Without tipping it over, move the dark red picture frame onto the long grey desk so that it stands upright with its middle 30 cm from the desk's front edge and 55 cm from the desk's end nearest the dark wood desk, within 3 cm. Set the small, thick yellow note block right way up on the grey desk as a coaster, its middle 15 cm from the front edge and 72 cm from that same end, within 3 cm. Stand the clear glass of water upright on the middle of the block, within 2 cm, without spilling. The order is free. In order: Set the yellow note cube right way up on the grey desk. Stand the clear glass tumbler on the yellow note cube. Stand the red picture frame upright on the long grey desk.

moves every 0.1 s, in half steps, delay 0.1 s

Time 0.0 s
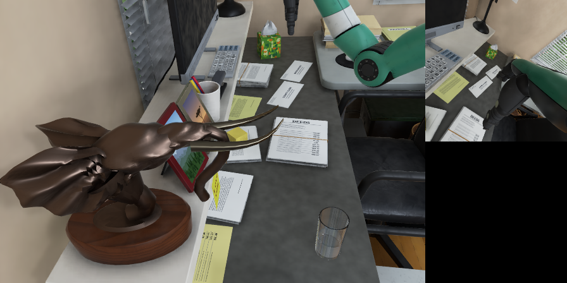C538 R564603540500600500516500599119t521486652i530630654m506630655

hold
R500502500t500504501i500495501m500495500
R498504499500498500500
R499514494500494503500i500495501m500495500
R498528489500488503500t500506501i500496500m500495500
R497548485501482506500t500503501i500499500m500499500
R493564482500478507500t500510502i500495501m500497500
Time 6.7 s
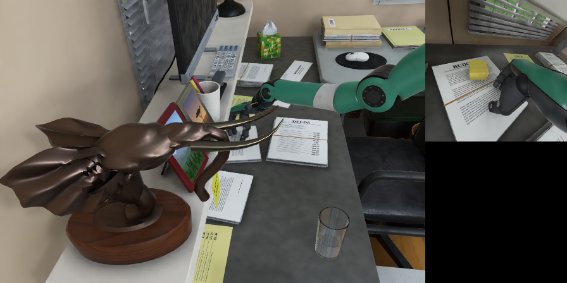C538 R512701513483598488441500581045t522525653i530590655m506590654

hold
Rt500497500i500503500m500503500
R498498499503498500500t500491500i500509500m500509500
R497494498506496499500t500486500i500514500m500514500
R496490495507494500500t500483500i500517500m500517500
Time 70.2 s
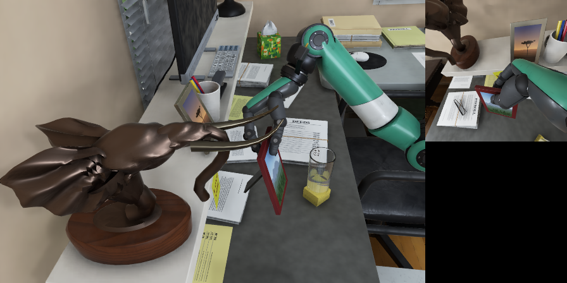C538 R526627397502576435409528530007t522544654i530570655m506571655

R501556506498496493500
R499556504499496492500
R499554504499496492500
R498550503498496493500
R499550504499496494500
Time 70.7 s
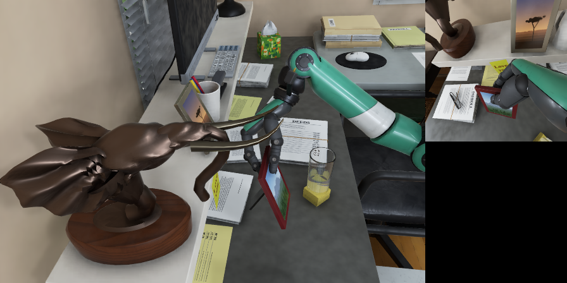C538 R526643398511574433410536525007t522543654i530570655m506571655

R498552506501498496500
R496554505500498497500
R494552505500498497500
R492552504500498497500
R492550504500498497500
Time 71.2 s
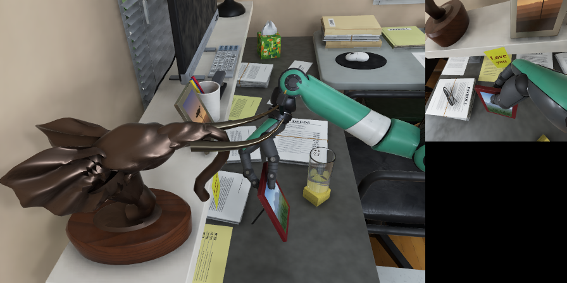C538 R526658400516572433411540521007t522543654i530570655m506571655

R492546504501498498500
R493538502
R496528502500498500500
R499516502
R498504503
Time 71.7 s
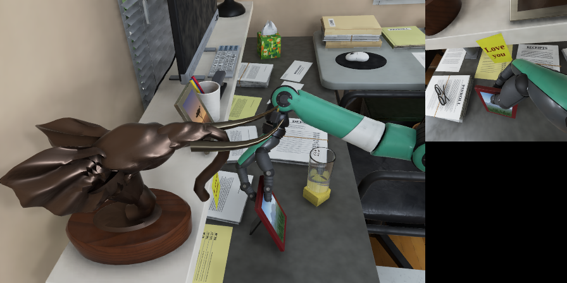C538 R524670400519571433411542519007t522543654i530570655m506571655

R499500502
hold
hold
hold
R498502499
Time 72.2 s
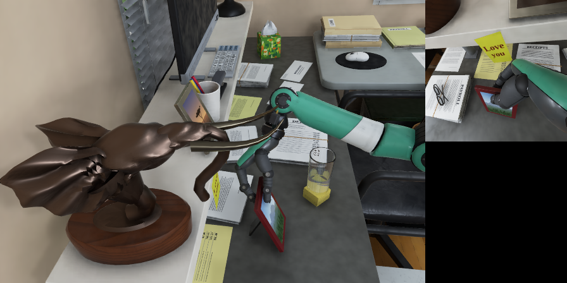C538 R523671401519572433411541519007t522543654i530570655m506571655

R498506499
R497506500
R496506502
R496506502
R499506502
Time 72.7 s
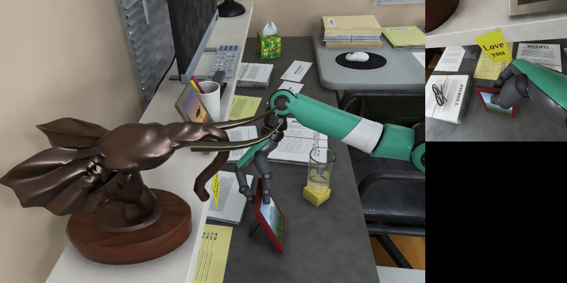C538 R523673401519572433411541519007t522543654i530570655m506571655

R500504500
R500504500
R500504500
R500504500
hold
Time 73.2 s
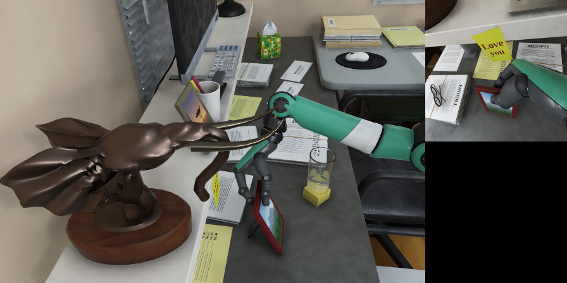C538 R523674401519572433411541519007t522543654i530570655m506571655

R500500500
hold
R500500500
R499502502
hold
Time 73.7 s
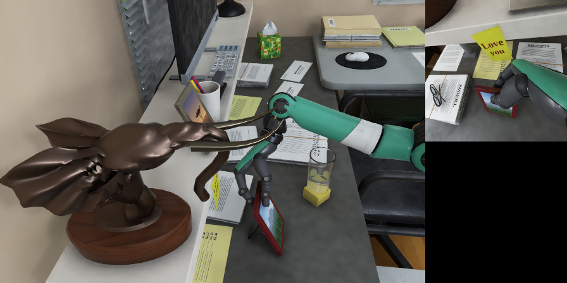C538 R523675401519572433411541519007t522543654i530570655m506571655

R500502500
R500498500
R500498500
hold
hold
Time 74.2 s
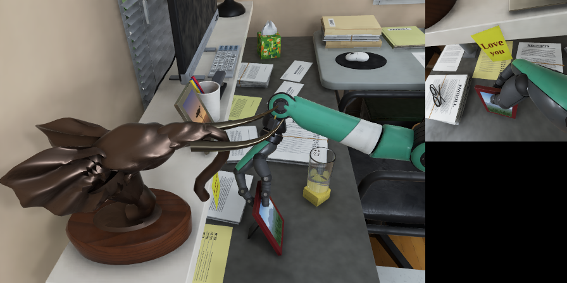C538 R522675401519572433411541519007t522543654i530570655m506571655

hold
hold
R500500500t502510497i500494498m500496498
Rt501500500i500499500m500499500
Rt500499500i500501500m500501500
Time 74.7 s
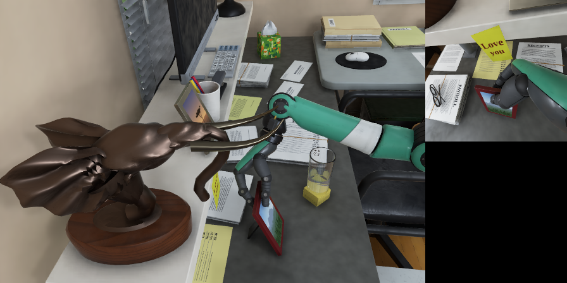C538 R522675401519572433411541519007t522543654i530570655m506571655

Rt500499500i500502500m500502500
Rt500499500i500503500m500503500
Rt500498500i500503500m500503500
Rt500493499i500508499m500508499
Rt500488499i500512499m500512499
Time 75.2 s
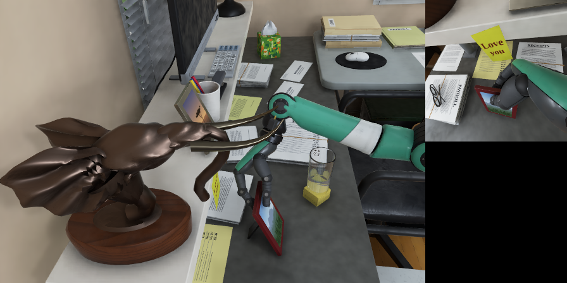C538 R522675401519572433411541519013t522540654i530573655m506574655

Rt499485499i500516500m500515499
Ri500513501m500513500
hold
hold
hold
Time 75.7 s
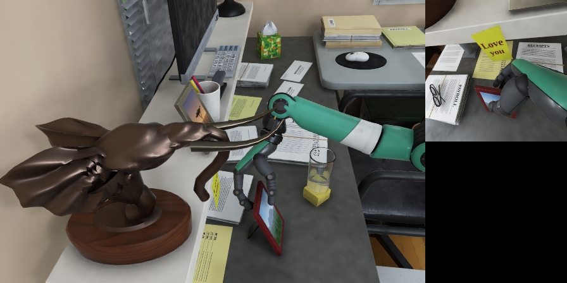C538 R522675401519572433411541519046t521525653i530591655m506591654

hold
hold
hold
hold
hold
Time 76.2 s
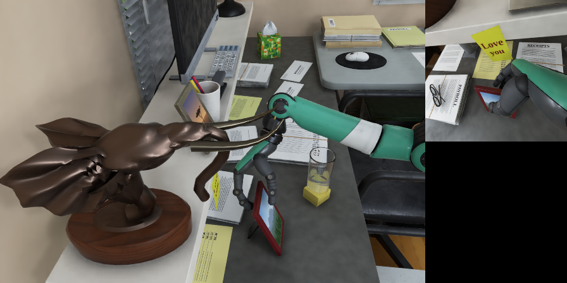C538 R522675401519572433411541519048t521524653i530592655m506592654

hold
hold
hold
hold
hold
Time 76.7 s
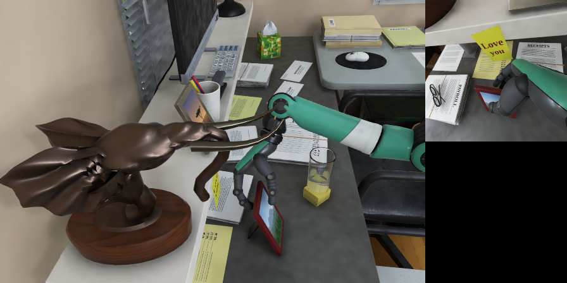C538 R522675401519572433411541519048t521524653i530592655m506592654

hold
hold
hold
hold
hold
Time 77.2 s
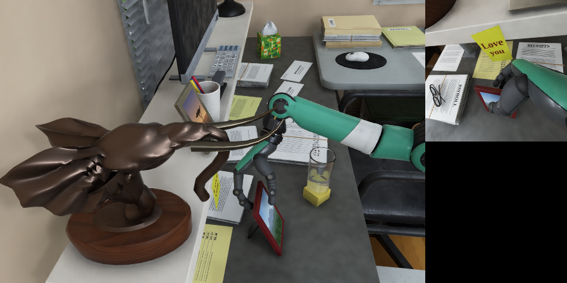C538 R522675401519572433411541519048t521524653i530592655m506592654

hold
hold
R499500502502500501500t500495500i500505499m500505500
R499496502500500503500t500489500i500511499m500510500
R498488503501500506500t500484500i500516500m500515500
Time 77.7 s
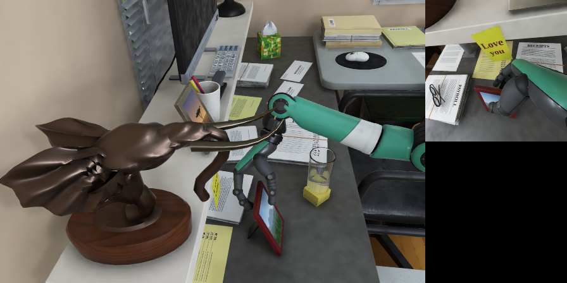C538 R522675401519572433411541519049t521523653i530593655m506593654

R496478505503500510500t500482500i500518500m500517500
R495468506503500512500t500482500i500518500m500518500
R497460508503500515500t501485500i499513500m500516500
R500456507504500518500t501489500i499510500
R502454507507500518500
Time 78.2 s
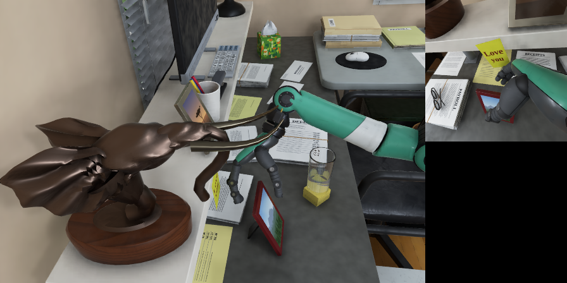C538 R521668402511575435407531520100t521498653i530618655m506618655

R504454511508502516500t500498500i500502500
R505452514508502516500
R509452517507500513500
R513454523508500509500
R518458529507502508500
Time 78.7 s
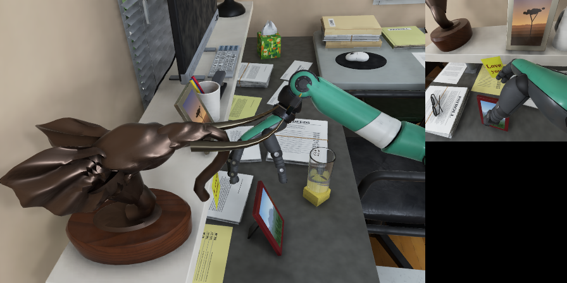C538 R522655406498581441404514523110t522493653i530623655m506623655

R521462531507502508500
R522466534506500505500
R522468537506500502500
R522468537506500502500
R521468539508500503500
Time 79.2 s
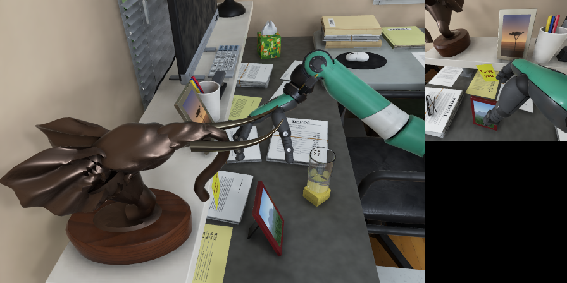C538 R527645416492584447403507525110t522493653i530623655m506623655

R518468542508502503500
R514468544506502502500
R514470544504500501500
R513472545506500502500
R513470545506502502500
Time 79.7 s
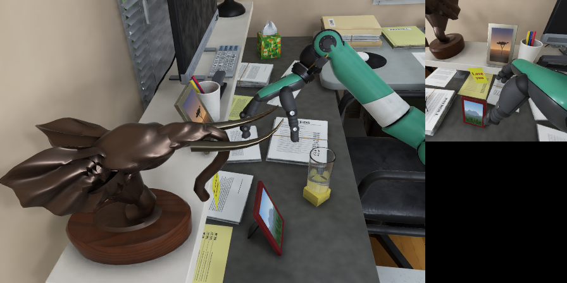C538 R532636427489587452404502526110t522493653i530623655m506623655

R513468545506502502500
R515472547506502502500
R514472548504502501500
R512474547504502501500
R511474548506502502500
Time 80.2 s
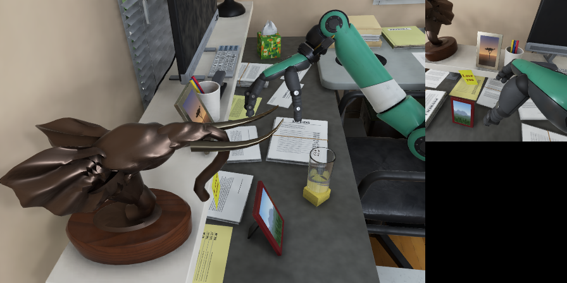C538 R536628441486589457404499528110t522493653i530623655m506623655

R511476548504502501500
R511478548504502501500
R512478550506502499500
R512478550506502499500
R510482550504502501500
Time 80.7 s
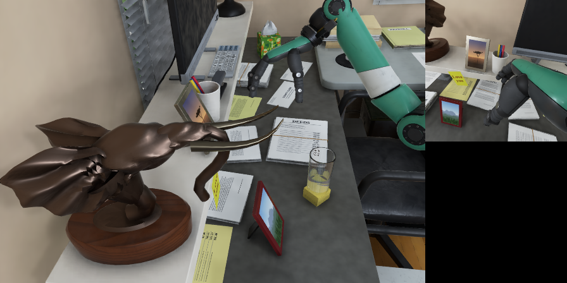C538 R539622455484591462405496530110t522493653i530623655m506623655

R508484549504502501500
R509484547
R508484546503502500500
R505488539503504500500
R504492528
